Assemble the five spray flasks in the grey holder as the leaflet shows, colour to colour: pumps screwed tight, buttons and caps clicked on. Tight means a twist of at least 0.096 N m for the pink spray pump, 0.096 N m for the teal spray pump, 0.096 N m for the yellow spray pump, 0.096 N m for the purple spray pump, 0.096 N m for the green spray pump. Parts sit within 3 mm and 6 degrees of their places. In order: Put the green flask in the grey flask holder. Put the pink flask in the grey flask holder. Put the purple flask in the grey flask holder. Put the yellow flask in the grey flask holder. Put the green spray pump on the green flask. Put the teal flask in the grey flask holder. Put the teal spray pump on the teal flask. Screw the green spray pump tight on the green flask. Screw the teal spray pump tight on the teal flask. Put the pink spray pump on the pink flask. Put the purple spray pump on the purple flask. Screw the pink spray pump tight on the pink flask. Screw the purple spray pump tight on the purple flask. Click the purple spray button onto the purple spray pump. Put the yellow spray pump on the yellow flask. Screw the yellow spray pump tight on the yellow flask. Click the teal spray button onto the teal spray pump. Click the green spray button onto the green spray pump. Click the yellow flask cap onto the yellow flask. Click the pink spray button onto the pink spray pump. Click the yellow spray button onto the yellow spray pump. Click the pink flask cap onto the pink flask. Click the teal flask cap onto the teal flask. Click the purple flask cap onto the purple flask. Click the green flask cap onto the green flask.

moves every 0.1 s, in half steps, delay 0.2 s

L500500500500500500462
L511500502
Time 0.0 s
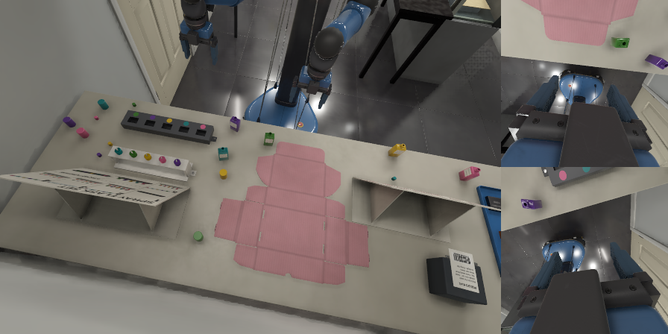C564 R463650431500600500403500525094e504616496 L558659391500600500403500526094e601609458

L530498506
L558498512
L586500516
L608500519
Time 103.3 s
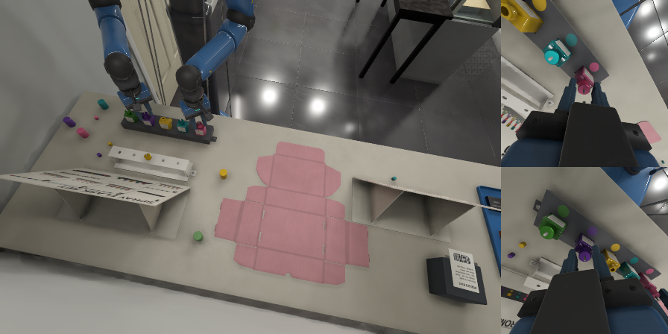C564 R407687394499600500583501557031e379626469 L460687384499600500589501546031e499624454

R502500499500436500500 L500500500500436500500
R500500500500408500500 L500500500500408500500
R500500500500392500500 L500500500500392500500
R500500500500384500500 L500498500500384500500
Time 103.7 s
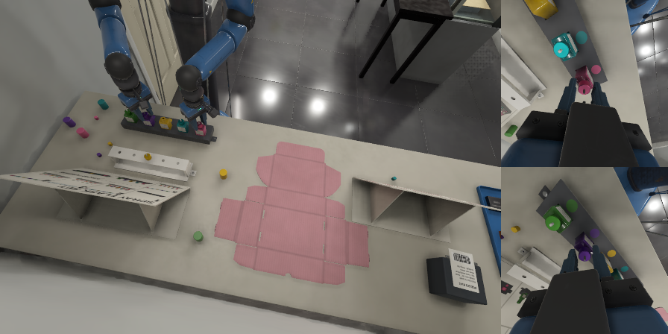C564 R407687394499600500550501587031e379626469 L460687384500600500560501580031e499624454

R500498500500382500500 L502498499500382500500
R500498500500382500500 L502500499500382500500
R500500500500382500500 L501500502502382499500
R503500501500382500500 L501500502500382500500
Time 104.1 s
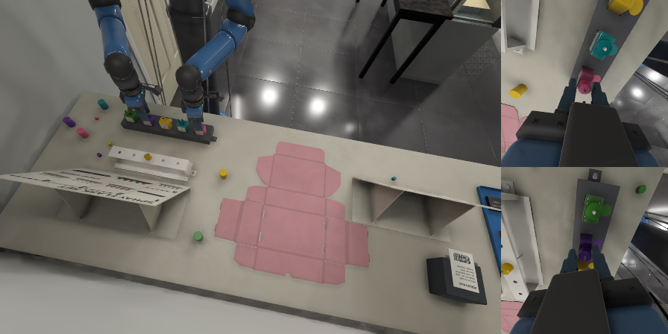C564 R407687394500600499465501594031e379626469 L461687384500600499476501597031e499624454

R501500502501382502500 L500500500500382500500
R500500500501382502500 L500500500500382500500
R500500500500382500500 L500500500500382500500
R500500500502382499500 L500500500500382500500
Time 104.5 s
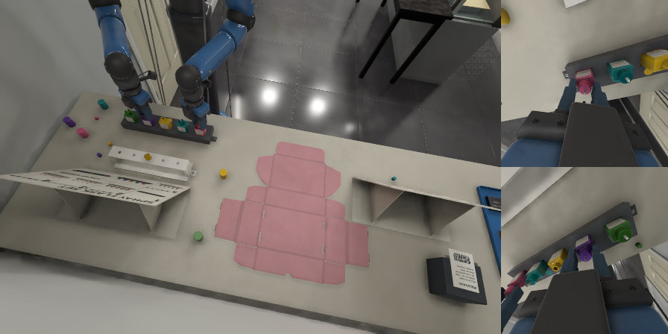C564 R408687394500600499405500531031e379626469 L461687384501600500409501542031e499624454

R500500500500382500500 L500500500500382500500
R500498500500384500500 L500500500500384500500
R499500503500382500500 L498498501500382500500
R500500500500382500500 L498498501500382500500
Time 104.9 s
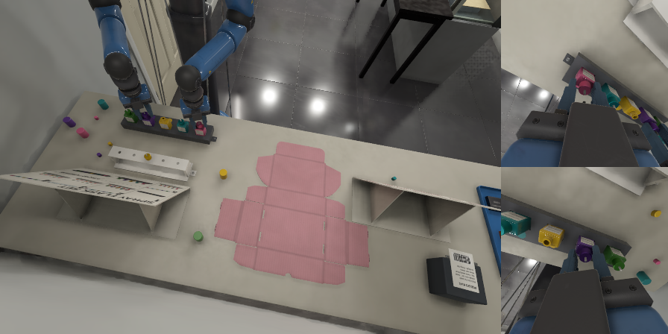C564 R408687394500600500416500445031e379626469 L461687384501600500410501456031e499624454

R500500500500382500500 L500500500498382501500
R500498500500382500500 L501500502498382501500
R498500501500382500500 L501500502500384500500
R500500500500382500500 L500500500500384500500
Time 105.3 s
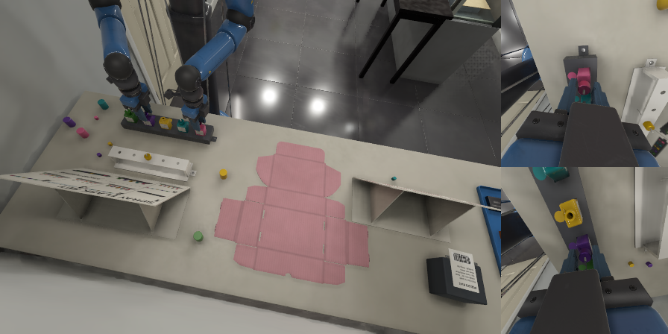C564 R408687394501600500491501400031e379626469 L461687384500600500479500402031e499624454

R500500500500386500500 L499500498500384500500
R500500500500400500500 L500500500500398500500
R500500500500422500481 L500500500500420500481
R500500500498454501500 L500498500500456500500
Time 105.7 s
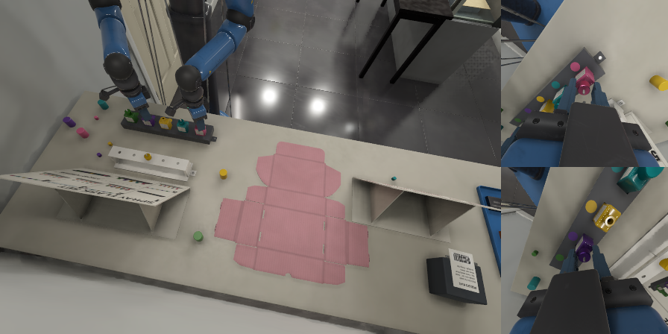C564 R408687394500600501562500421031e380626468 L460687384500600500552500415031e499624454

L500498500500486500500
hold
hold
hold
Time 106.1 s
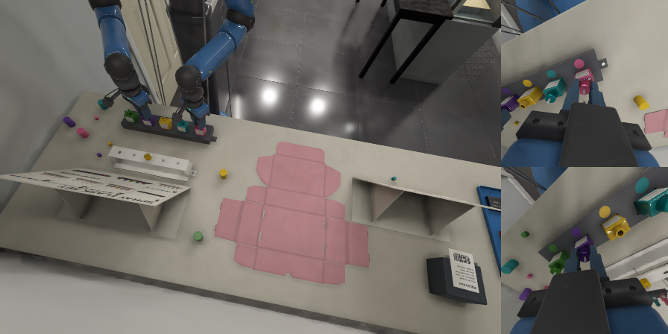C564 R407687394500600500582500442022e379626468 L460687384500600500574500433021e499624454

R500498500500506500500 L500500500500506500500
R500498500500532500500 L500500500500532500500
R500500500500564500500 L500500500500564500500
R500500500500592500500 L500500500500592500500
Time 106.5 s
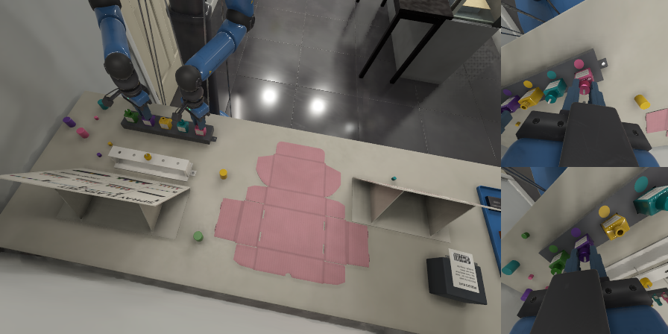C564 R407687394500600500575500434022e379626469 L460687384500600501566500425021e499624454

R500500500500610500500 L501500502500608500500
R502500499500616500500 L501500502500616500500
R502500499500618500500 L501500502500618500500
R502500499499618498500 L501500502502618499500
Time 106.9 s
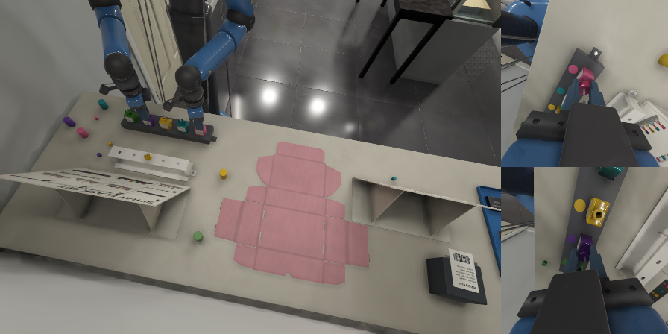C564 R407688394500600500507500400022e379626468 L460687384500600500495500400021e499624454

R500500500499618498500 L501500502502618499500
R500500500500618500500 L500500500502618499500
R502500499500618500500 L500500500502618499500
R502500499500616500500 L502500499500618500500
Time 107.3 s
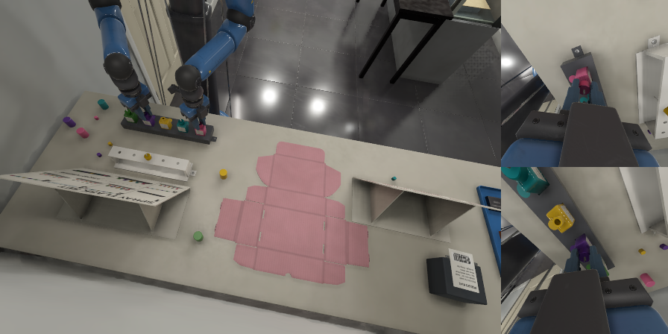C564 R407688394500600500426500433022e379626469 L460687384500600500419500442021e499624454

R503500501499618498500 L503500501500618500500
R503500501499618498500 L503500501500618500500
R503500501499618498500 L502500499501618497500
R502500499499618498500 L502500499501618497500
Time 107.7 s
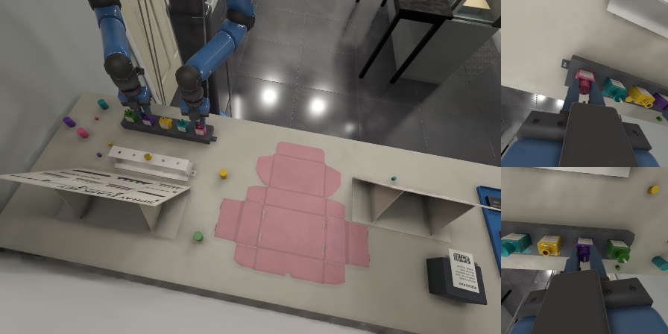C564 R407688394500600500400500504022e379626469 L460687384500600500401500516021e499624454

R502498499499618498500 L502500499500618500500
R502498499500618500500 L502500499500618500500
R502500499500618500500 L500500500499618498500
R502500499499618498500 L500500500499618498500
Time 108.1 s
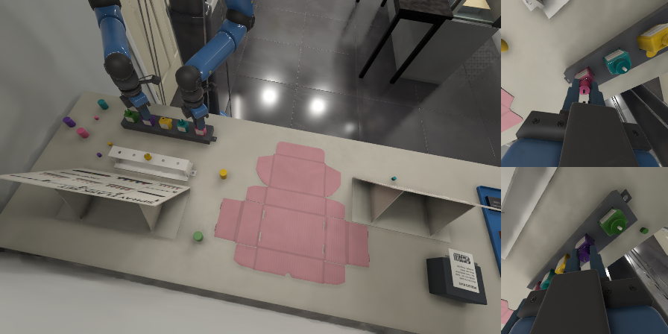C564 R407688394499600500450500587022e379626469 L460687384500600500461500592021e499624454

R502500499499618498500 L502500499500618500500
R502500499498618501500 L503500501500618500500
R500500500498616501500 L501500502500614500500
R500500500499600498500 L501502502500600500500
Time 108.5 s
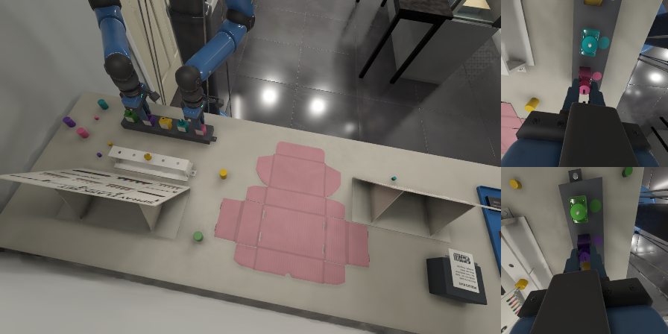C564 R407688394499600500536500593022e379626468 L460687384500600500548500588021e499624454

R500500500499580498500 L500500500500580500500
R502498499500546500500 L500500500500546500500
hold
hold
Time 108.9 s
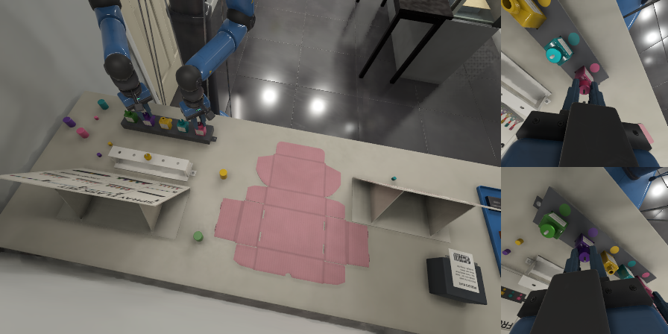C564 R407688394500600500582500557022e380626468 L460688384500600499588501547021e499624454

hold
R500500500500500500515 L502500499500500500515
R500500500500500500509 L502500499500500500510
hold
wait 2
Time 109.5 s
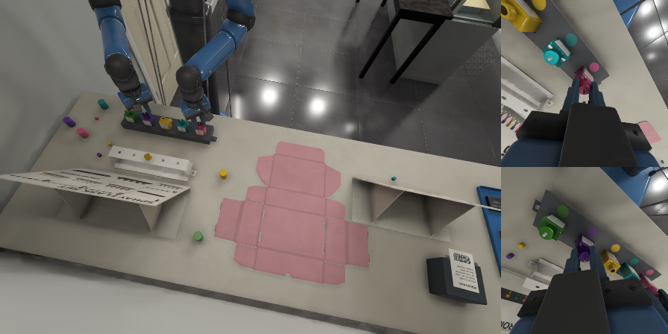C564 R407688394499600501582500557028e380626468 L460688384500600499589501546022e499624454

hold
R501500502500482500500 L498500501500484500500
R501500502500452500500 L498500501500452500500
R500498500500422500500 L500500500500422500500
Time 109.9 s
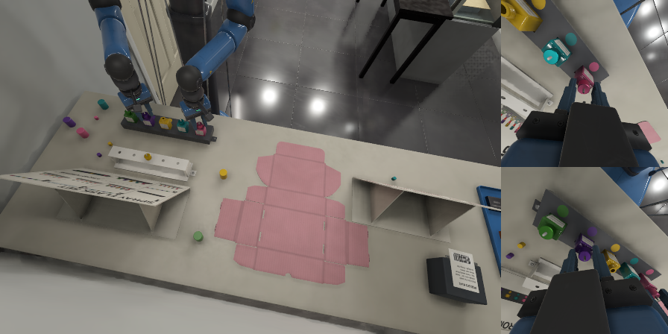C564 R407688394500600500581500558031e380626468 L461688384500600500588500548031e499624454

R500498500500398500500 L500500500500398500500
R500500500500386500500 L500500500500386500500
R500500500500384500500 L500498500500384500500
R500500500500382500500 L501498502500382500500
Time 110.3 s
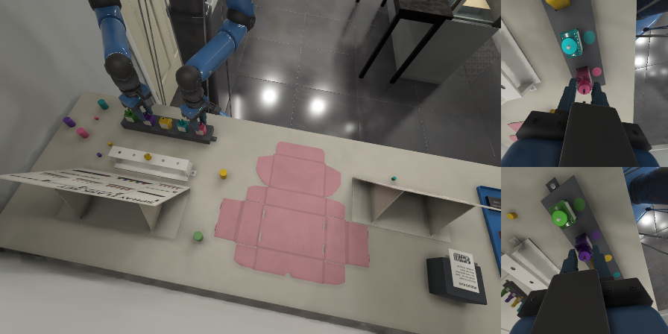C564 R407688394499600500530500595031e379626468 L460688384500600499542501591031e499624454

R500500500500382500500 L500500500500382500500
R500500500500382500500 L500500500500382500500
R500500500500382500500 L500500500500382500500
R500500500502382499500 L500500500501382502500
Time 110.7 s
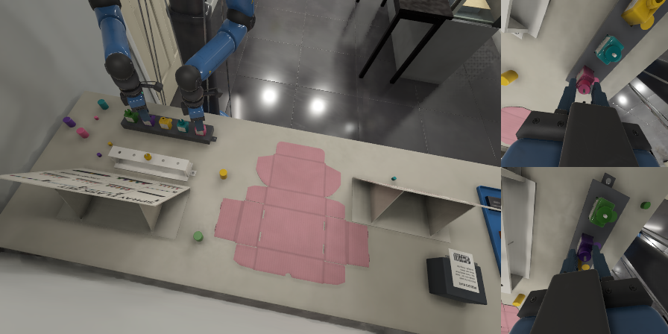C564 R407688394499600499445500583031e379626469 L460688384501600500456501590031e499624454

R500498500502382499500 L500500500501382502500
R500498500500382500500 L500500500500382500500
R500500500500382500500 L500498500500382500500
R500500500500382500500 L501498502500382500500
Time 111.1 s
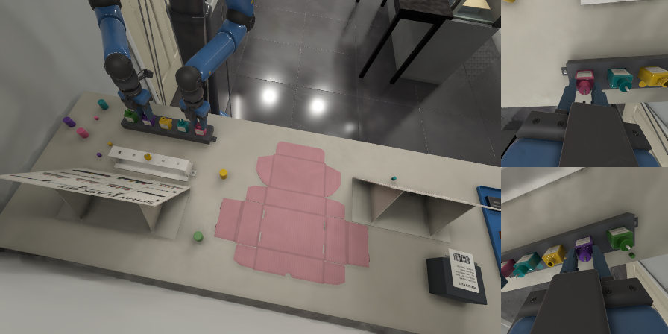C564 R407688394500600500400500509031e379626469 L461688384500600500402500521031e499624454

R500500500500382500500 L501500502500382500500
R500500500500384500500 L500500500500384500500
R500500500500384500500 L500500500500382500500
R500500500500382500500 L500500500500382500500
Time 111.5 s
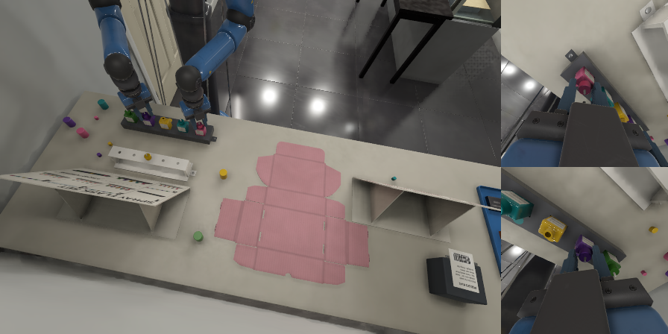C564 R407688394500600500431500428031e379626469 L461688384500600500422500437031e499624454

R500500500500382500500 L500500500500382500500
R500498500500382500500 L500500500500382500500
R500498500500382500500 L500500500500382500500
R500500500500392500500 L500498500500392500500
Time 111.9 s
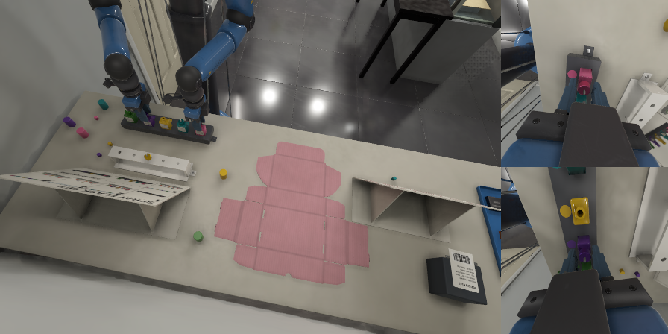C564 R407688394500600500513500401031e380626468 L461688384500600501501501400031e499624454

R500500500500408500500 L500498500500408500500
R500500500500436500481 L500500500500438500481
R500500500500472500500 L500500500500472500500
hold
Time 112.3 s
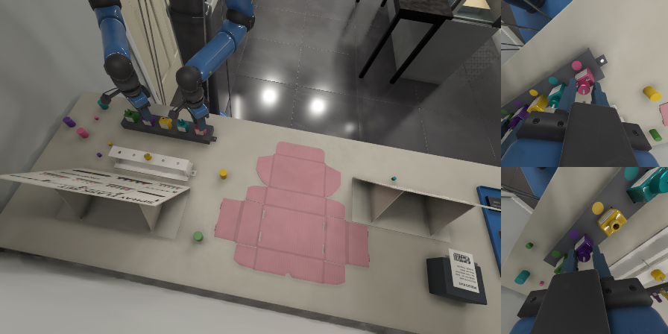C564 R408688394500600501577500437031e380626468 L461688384500600501569501428031e498624454

hold
hold
hold
R501498502500516500500 L500500500500518500500
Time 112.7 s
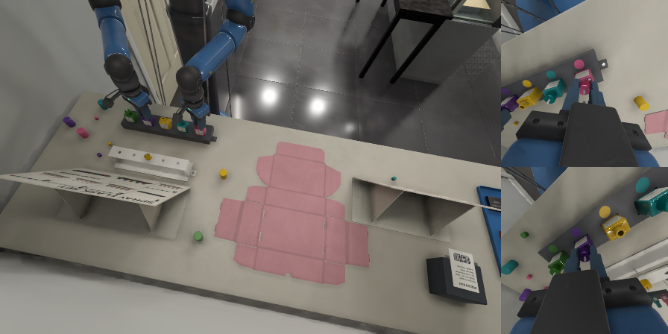C564 R407688394500600501581500442022e380626468 L461688384500600501574501433021e498624454

R501500502500548500500 L500500500500548500500
R500500500500580500500 L500500500500578500500
R500500500500602500500 L500500500500602500500
R502500499500614500500 L501500502500614500500
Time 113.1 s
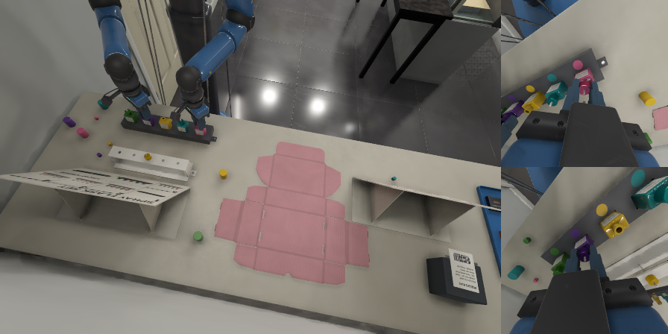C564 R407688394500600501565500424022e380626468 L460688384500600500555501416021e499624454

R502500499500616500500 L501500502500618500500
R502500499500616500500 L501500502500618500500
R500500500499618498500 L501500502502618499500
R500500500499618498500 L501500502502618499500
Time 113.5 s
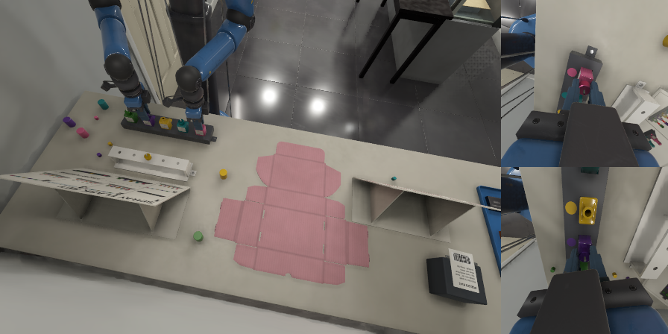C564 R407688394500600500485500401022e380626468 L460688384500600500472500404021e499624454

R502500499500618500500 L500500500502618499500
R502500499500618500500 L501500502500618500500
R502500499499618498500 L501500502500618500500
R503500501499618498500 L503500501500618500500
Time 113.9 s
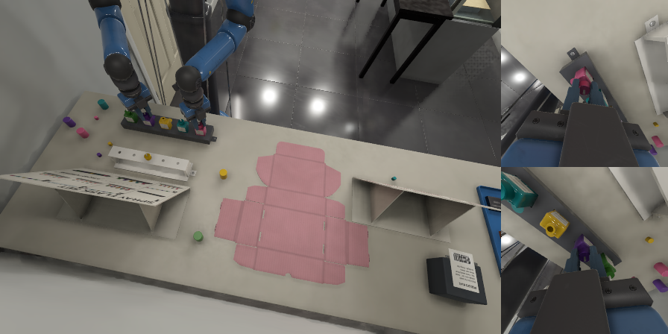C564 R407688394500600500413500450022e379626469 L460688384500600500408500461021e499624454

R503500501500618500500 L502500499502618499500
R502500499499618498500 L502500499501618497500
R502500499499618498500 L502500499499618498500
R502500499499618498500 L502500499500618500500
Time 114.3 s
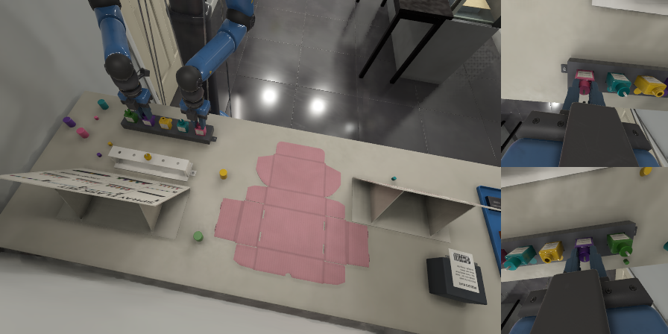C564 R407688394499600500403499526022e379626469 L460688384500600500407500538021e499624454

R502500499499618498500 L502500499500618500500
R502500499500618500500 L502500499499618498500
R502500499500618500500 L502500499497618499500
R502500499498618501500 L500500500500618500500
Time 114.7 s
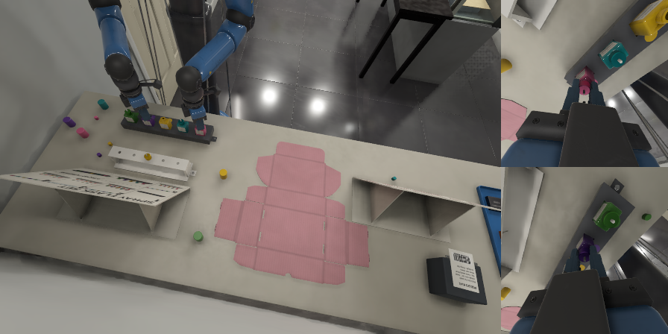C564 R407688394500600500470500595022e379626468 L460688384500600500482500598021e499624454

R500500500497618499500 L500500500500618500500
R500500500499610498500 L500500500500608500500
R502500499500592500500 L501500502500592500500
R502500499500564500500 L501500502500564500500
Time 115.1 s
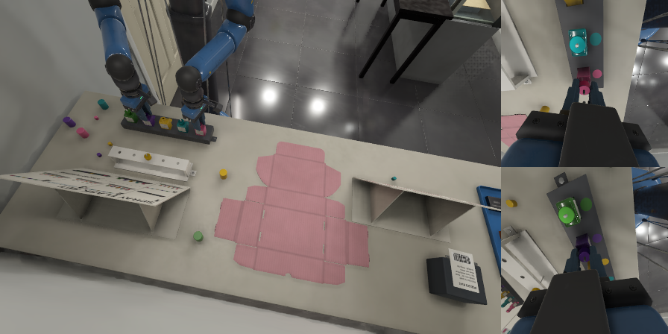C564 R407688394500600500555500583022e379626468 L460688384500600500565500576021e499624454

L502500499500528500500
R500498500500506500500 L502500499
hold
hold
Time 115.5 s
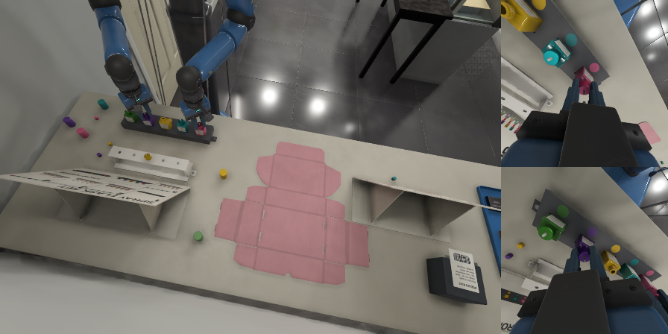C564 R407689394500600501582500557022e380626468 L460688384499600500589501546021e499624454

R500500500500500500514 L500500500500500500514
R500500500498500501509 L500500500500500500510
hold
hold
hold
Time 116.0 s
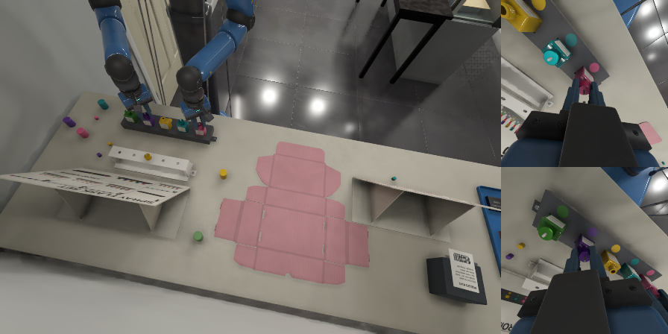C564 R407688394499600500582501557022e379626468 L460688384499600500589501546022e499624454

L500500500
R500500500500496500500 L500500500500496500500
R501500502502470499500 L500500500500472500500
R501500502502440499500 L500500500500440500500
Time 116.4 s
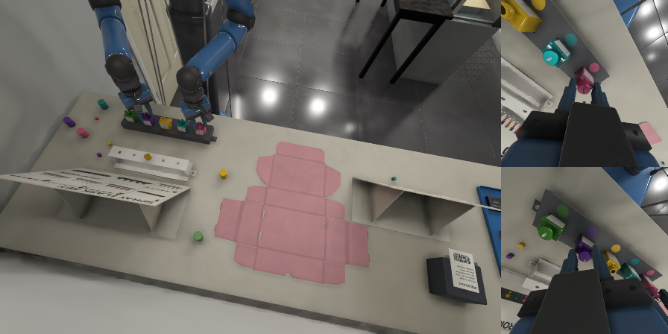C564 R407688394499600500582501557031e379626468 L460688384499600500588501547031e499624454

R500500500500412500500 L500500500500410500500
R500500500499392498500 L501500502500392500500
R500498500500384500500 L501498502500384500500
R500498500500382500500 L500498500500382500500
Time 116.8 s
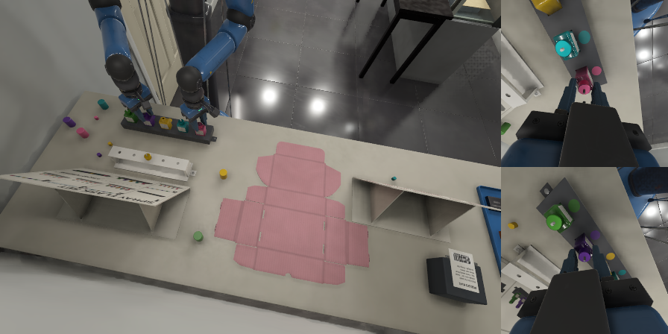C564 R407689394499600500543500590031e379626469 L461688384500600499553501585031e499624454

R500500500500382500500 L500500500502382499500
R500500500500382500500 L500500500502382499500
R500500500500382500500 L500500500500384500500
R500500500500382500500 L500500500500384500500
